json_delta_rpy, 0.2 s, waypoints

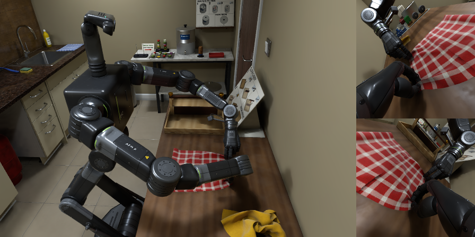R 535 -95 13, 3 4 -100, -12 99 4, 1, tips 15 41 121, 23 57 123, 6 57 123, -10 43 56, -22 42 51. L 536 62 14, 1 -9 -100, -1 100 -9, 0, tips 16 -41 123, 24 -55 125, 6 -56 125, -10 -43 56, -22 -42 51. Base. Camera 423 -876 833, -11 84 -54, 99 11 -4

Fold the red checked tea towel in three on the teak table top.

{"right": {"position": {"x": -0.6, "y": 2.6, "z": -4.1}, "rotation": {"roll": 0.3, "pitch": -0.3, "yaw": 0.0}, "grip": 0.00, "thumb": {"thumb_x": 1.0, "thumb_y": 8.0, "thumb_z": -3.0}, "index": {"index_x": -1.0, "index_y": -5.0, "index_z": -1.0}, "middle": {"middle_x": -1.0, "middle_y": -4.0, "middle_z": -1.0}, "ring": {"ring_x": 0.0, "ring_y": 0.5, "ring_z": -0.1}, "little": {"little_x": 0.5, "little_y": -0.3, "little_z": 0.1}}, "left": {"position": {"x": -1.1, "y": -0.1, "z": -4.2}, "rotation": {"roll": 0.1, "pitch": 0.2, "yaw": -0.1}, "thumb": {"thumb_x": 1.0, "thumb_y": -13.0, "thumb_z": -5.0}, "index": {"index_x": -1.3, "index_y": 6.6, "index_z": -2.3}, "middle": {"middle_x": -0.1, "middle_y": 6.7, "middle_z": -3.4}, "ring": {"ring_x": -0.1, "ring_y": -0.3, "ring_z": -0.2}, "little": {"little_x": 0.4, "little_y": 0.0, "little_z": 0.0}}}
